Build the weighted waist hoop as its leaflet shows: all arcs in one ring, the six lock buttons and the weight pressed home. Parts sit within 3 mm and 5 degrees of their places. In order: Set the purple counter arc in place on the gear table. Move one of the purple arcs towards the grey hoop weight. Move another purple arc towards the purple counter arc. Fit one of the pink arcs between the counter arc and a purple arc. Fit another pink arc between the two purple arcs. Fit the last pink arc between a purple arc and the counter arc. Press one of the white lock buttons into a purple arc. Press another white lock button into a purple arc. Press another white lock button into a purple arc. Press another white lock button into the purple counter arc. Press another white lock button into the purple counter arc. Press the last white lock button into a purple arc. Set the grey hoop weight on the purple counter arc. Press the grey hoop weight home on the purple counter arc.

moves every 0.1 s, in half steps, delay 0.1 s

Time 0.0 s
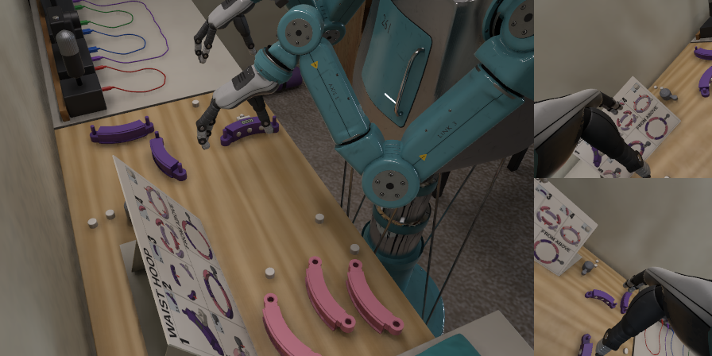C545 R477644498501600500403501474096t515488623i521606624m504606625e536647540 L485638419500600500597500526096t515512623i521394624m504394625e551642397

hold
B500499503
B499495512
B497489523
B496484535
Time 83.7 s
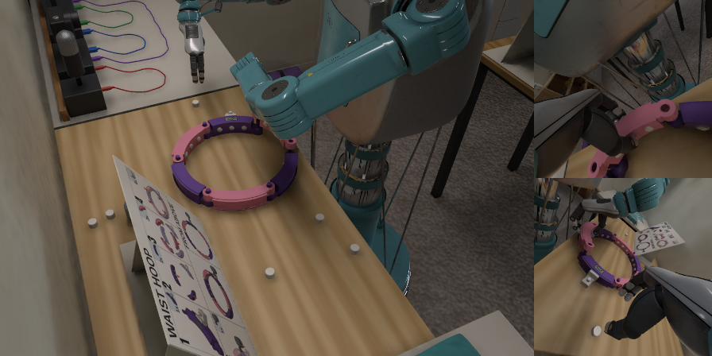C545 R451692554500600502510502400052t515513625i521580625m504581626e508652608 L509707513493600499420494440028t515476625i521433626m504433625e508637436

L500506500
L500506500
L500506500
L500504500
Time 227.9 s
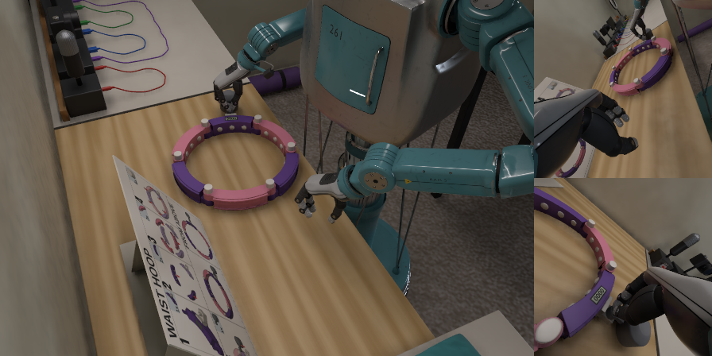C545 R473710538502600500401502486000t515541624i521550625m504549625e550656591 L528694422500600500587500450032t515477624i522430626m504429626e610619382

R502516499t502516494i499489496m501496498
R502520499t503525489i498484492m501493496
R500522500t504525489
R501524502i497485493
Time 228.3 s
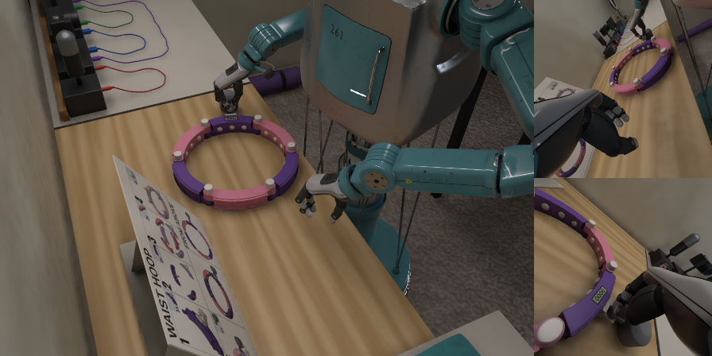C545 R473711538502600500401502486000t513542623i521548624m505548624e550656591 L529694422500600500587500450032t515477624i522430626m504429626e610619382

hold
hold
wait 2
R497516503
R497508503
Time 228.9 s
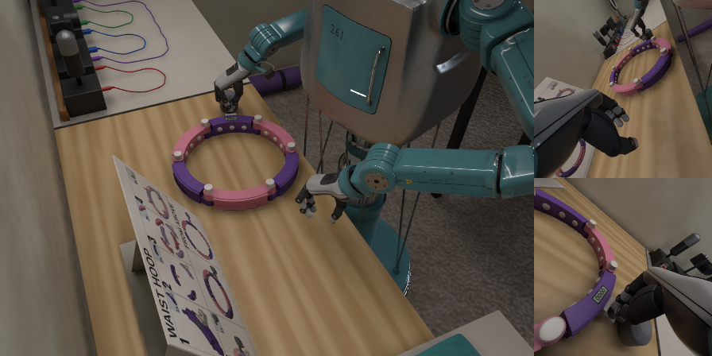C545 R473711538502600500401502486000t513543623i523546624m505549624e550656591 L529694422500600500587500450032t515477624i522430626m504429626e610619382

R499500503
R499494503
Ri496487493
hold
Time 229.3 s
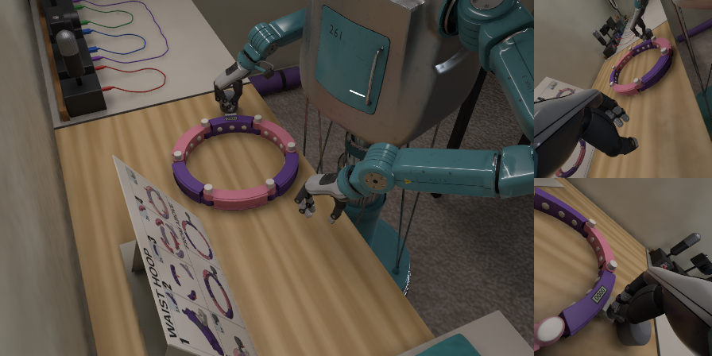C545 R473710538502600500401502486000t514544623i523547624m505549624e550656591 L528694422501600500587500450032t515477624i522430626m504429626e610620382

hold
Rt504521490i496487493
Rt503508497i498497498m499504500
Rt501482502i499519502m499521502
Rt502467502i499537501m499532501
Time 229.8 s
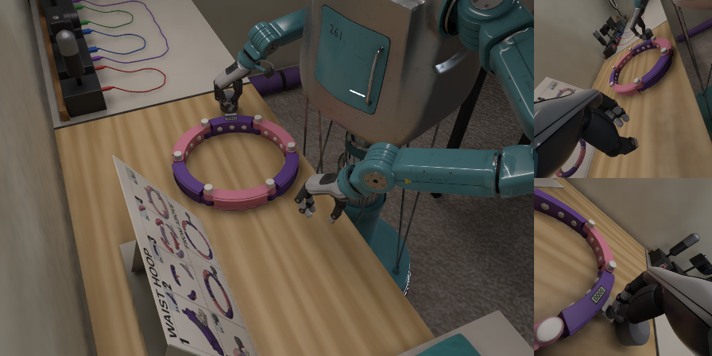C545 R473710538502600500401502486000t514545623i523550625m505551625e550656591 L528694422500600500587500450032t515477624i522430626m504429626e610619382

Rt502466502i500531501m500533500
Rt500474500i499524499m500521499
Ri499510499
hold
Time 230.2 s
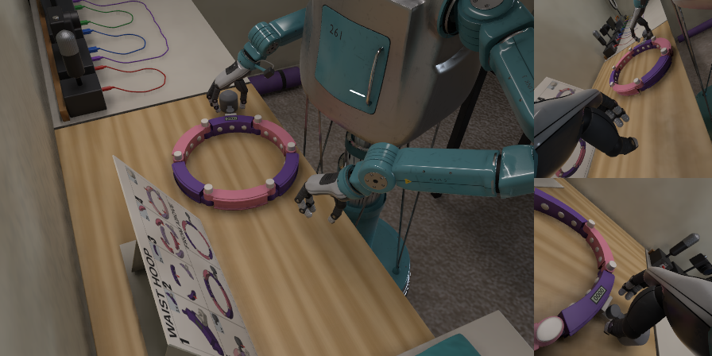C545 R473710539502600500401502487055t516512625i522582626m504585625e550656591 L528694422500600500587500450032t515477624i522430626m504429626e610619382

hold
hold
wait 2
R497502511
R494504527498500501500
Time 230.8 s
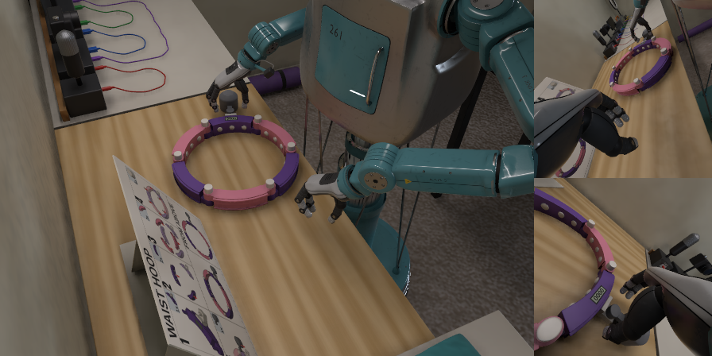C545 R473710538502600500401502487065t515506624i521587625m504587625e550656591 L528694422500600500587500450032t515477624i522430626m504429626e610619382

R493512542
R493518549
R494518544498502501500
R495514535
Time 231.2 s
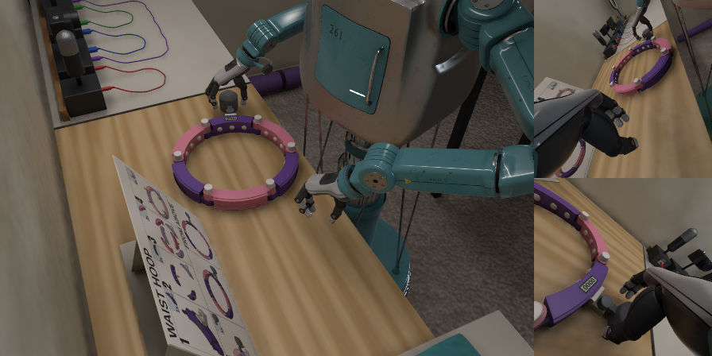C545 R472712546502600499401502486065t515506624i521587625m504587625e550651597 L528694422500600500587500450032t515477624i522430626m504429626e610619382

R495508523
R497504509
R499502503
hold
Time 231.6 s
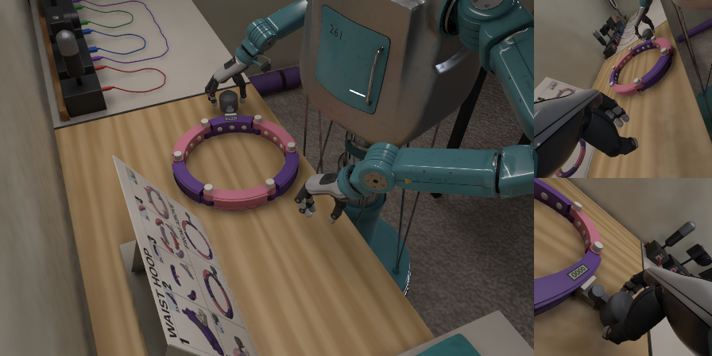C545 R471714551502600498401501487065t515506624i521587625m504587625e550649599 L528694422500600500587500450032t515477624i522430626m504429626e610619382

hold
Rt500506500i500495500m500495500
hold
Rm500495500
Rt500505500i500495500m500495500
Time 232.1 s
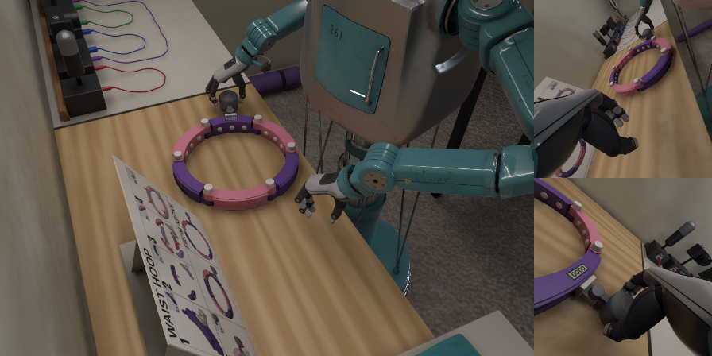C545 R471714551502600499401501487057t515511624i521583625m504583625e550649599 L528694422500600500587500450032t515477624i522430626m504429626e610619382

Ri500495500m500495500
Rt500501500i500499500m500501500
Rt501505500i500498500m500500499
Rt501515498i500493499m500497499
Rt502523496i499486498m500493499
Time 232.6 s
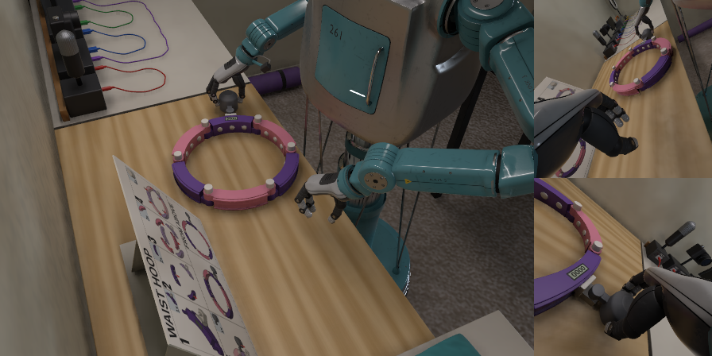C545 R471714551502600499401502487051t515513624i521579626m504580625e550649599 L528694422500600500587500450032t515477624i522430626m504429626e610619382

hold
Rt502522496i499485498m500491499
Rt501518497i500487498m500492499
Rt501516498i500489499m500493500
Rt501513498i500492499m500495499
Rt501510499i499494499m500496499
Rt500506499i499496499m500497499
R500498500t500505500i500497500m500498500
R500496500
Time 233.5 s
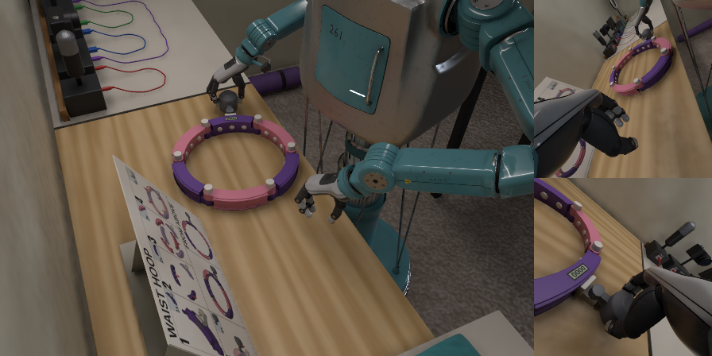C545 R471714551502600499401501487049t515514624i521578625m504579625e550649599 L528694422500600500587500450032t515477624i522430626m504429626e610619382

R500494500t500509500i500495500m501497500
R500494500t501511499i500493499m501496499
R500494500
Rt500509499i500495499e492496509
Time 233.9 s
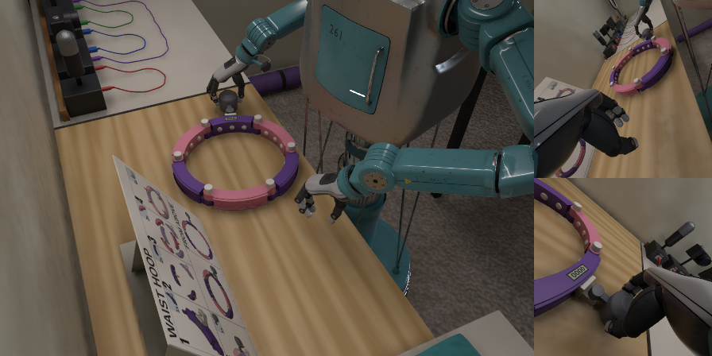C545 R471714551502600499401502487049t515514625i521578626m504579625e550649599 L528694422500600500587500450032t515477624i522430626m504429626e610619382

Rt500507499i499496499m500497499
Rt500506499m500498500
hold
Rt500510499i500494500m500497500
Rt500512498i500493499m500496499
R502498499
R502500499t500511499m500496499
R502502499t500510499i500494499
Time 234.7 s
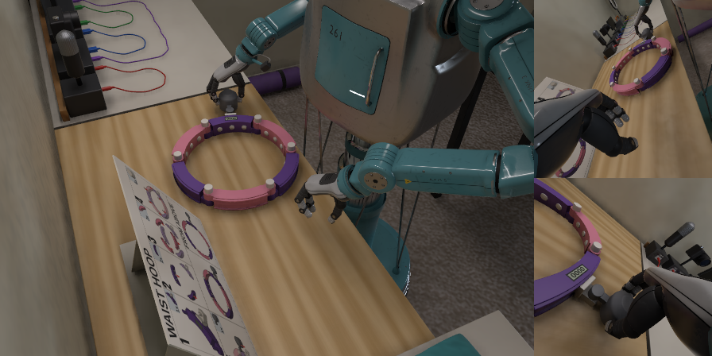C545 R471713551502600499401501487048t515515624i521578625m504579625e550648600 L528694422500600500587500450032t515477624i522430626m504429626e610620382

R502504499t500509499
R501504497i500494500
Rt500509499
hold
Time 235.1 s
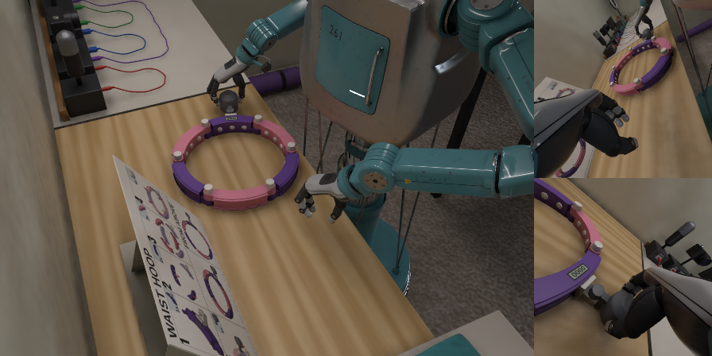C545 R471714551502600499401501487049t515514624i521578625m504579625e550648600 L528694422500600500587500450032t515477624i522430626m504429626e610620382

Rt500508499i500495499
hold
Rt500507499m500497499
Rt500508499
Rt500510499i499494499m500496499
R502500499500502500500t500511499i499493499
Rt501512499
R500498500500502500500m501495500
R501498502m501495499
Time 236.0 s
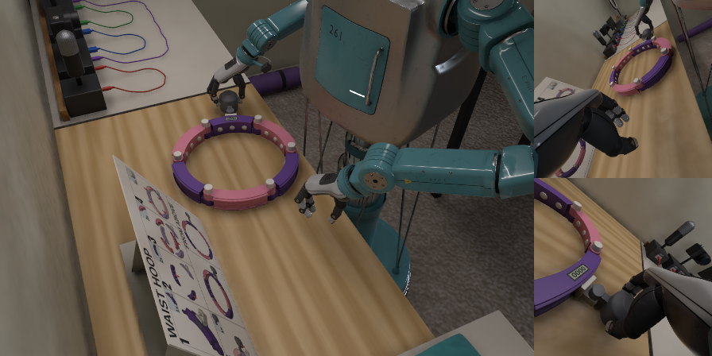C545 R471714551502600499401501488048t515515624i521578625m504579625e550649599 L528694422500600500587500450032t515477624i522430626m504429626e610620382

hold
Rt501510499i500494500
Rt500509499m500496499
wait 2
Rt500504500i500497500m500498500
Rt500501500i500500499m501500500
Rt500499500i500501500m500501500
Rt500499500i500502500m500502500
Rt500498500i500502500m500502500
Rt500497500i500503500m500503500
Rt500492500i500508500m500508500
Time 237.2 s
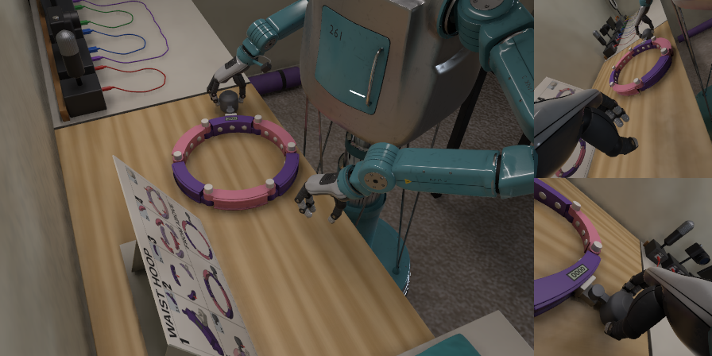C545 R471714551502600499401501489053t515512625i521581625m504581625e551649599 L528694422500600500587500450032t515477624i522430626m504429626e610620382

Rt500489500i500511500m500511500
Rt500491500
hold
hold
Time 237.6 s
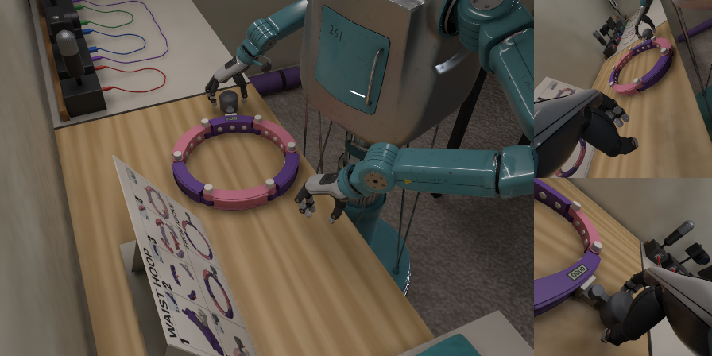C545 R471714551502600499401501489074t515502625i521591625m504592625e551649599 L528694422500600500587500450032t515477624i522430626m504429626e610620382

hold
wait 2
R494488515t500494500i500506500m500506500 Lt500505500i500496500m500496500
R490474533500498500500t500489499i500512499m500512500 Lt500510500i500490500m500490500
R485460551500494500500t500488498i500512499m500513500 Lt500515500i500485500m500485500
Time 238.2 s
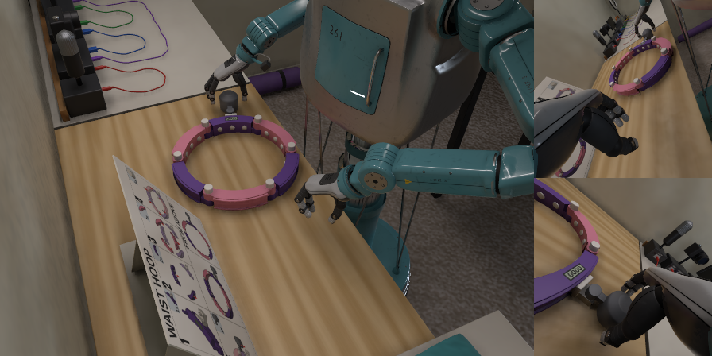C545 R471712553502600499401501489082t515498625i521595625m504595625e550648600 L528694422500600500587500450036t515479625i522428626m504427626e610620382

R483450563500490500500i500508499 Lt500518500i499483500m500483500
R477452552500482500500e471426558 Lt500519500i499482500m500482500
R473462532500472500500e461438547 Lt500519499i499485500m500482499
R473476515500468500500e457454535 Lt500516498i500485498m500484499
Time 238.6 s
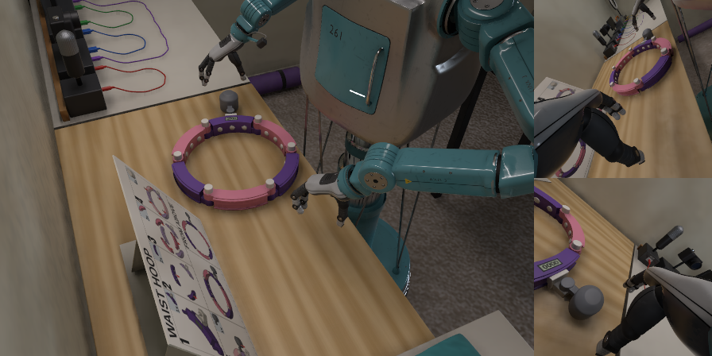C545 R467703564502600499402501478096t515488623i521606624m504606625e546634612 L528694422500600500587500450078t515500625i521406626m504407626e610620382

R476484504500466500500e452464526
R478486497500466500500e455468523
R478484497502466499500e456472519
R478484497502464499500e460480513
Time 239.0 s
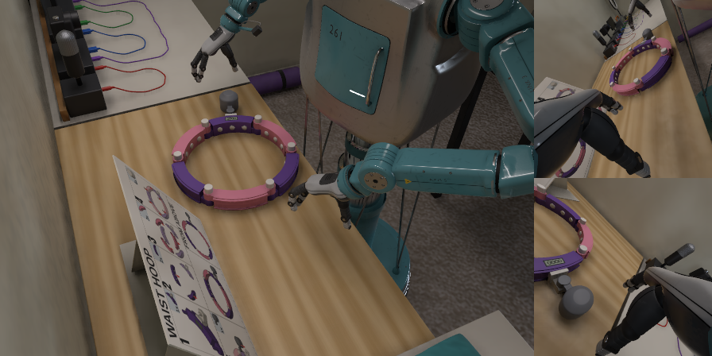C545 R461699565502600499411502455096t515488623i521606624m504606625e536626619 L528694422500600500587500450096t515512623i521395624m504394625e610620382

R478486497500464500500e465486509
R479486499500466500500e468490506
R479486499500466500500e468490506
R479484499501466502500e466488505
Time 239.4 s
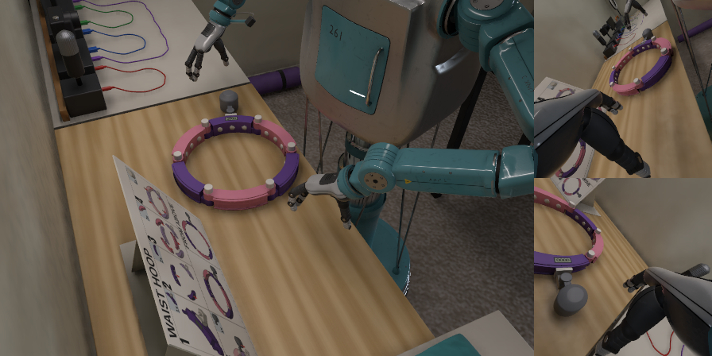C545 R457696564502600501425502434096t515488623i521606624m504606625e528622621 L528694422500600500587500450096t515512623i521395624m504394625e610620382

R478484497501466502500e465492503
R480484496500464500500e470504499
R480484496500464500500e471514495
R480484496500464500500e472520492
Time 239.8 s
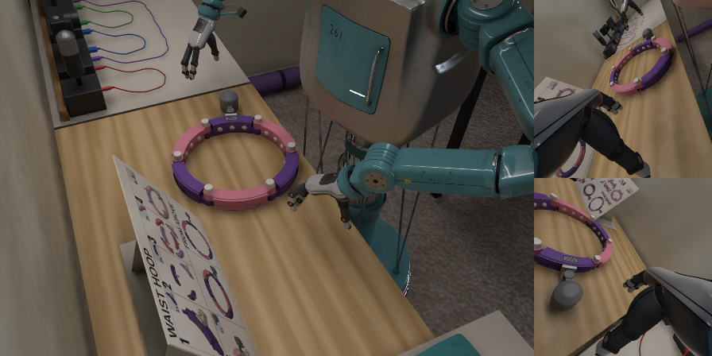C545 R452692564501600501445502417096t515488623i521606624m504606625e521621621 L528694422500600500587500450096t515512623i521395624m504394625e610620382

R480486496500466500500e472524490
R478484497500466500500e469524489
R480484496500466500500e467524488
R482486497500472500500e472526486
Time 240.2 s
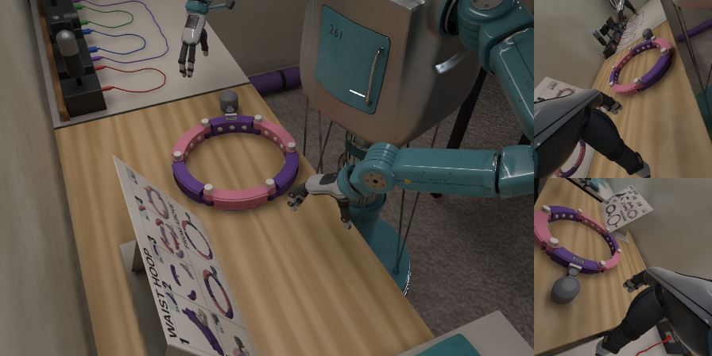C545 R448689563501600501468502405096t515488623i521606624m504606625e515626619 L528694422500600500587500450096t515512623i521395624m504394625e610620382

R487492498500478500500e479526486
R491494499500486500500
R494498500500492500500
R498500501500496500500
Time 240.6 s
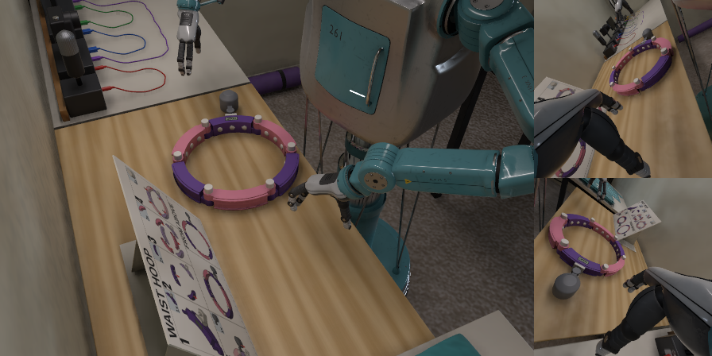C545 R445687563500600501482501402096t515488623i521606624m504606625e510630617 L528694422500600500587500450096t515512623i521395624m504394625e610620382

R500500500
hold
hold
hold
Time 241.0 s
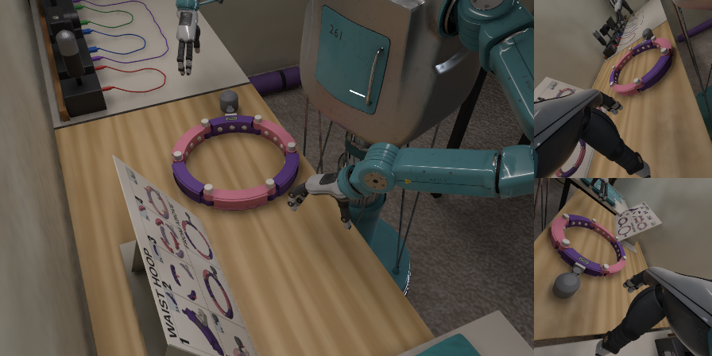C545 R445687563500600501483501401096t515488623i521606624m504606625e509630617 L528694422500600500587500450096t515512623i521395624m504394625e610620382

hold
hold
hold
hold
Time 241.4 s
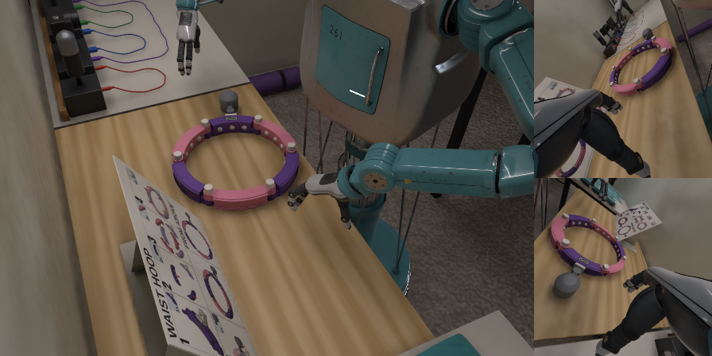C545 R445687563500600501483501402096t515488623i521606624m504606625e509630617 L528694422500600500587500450096t515512623i521395624m504394625e610620382

hold
hold
hold
hold
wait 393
done
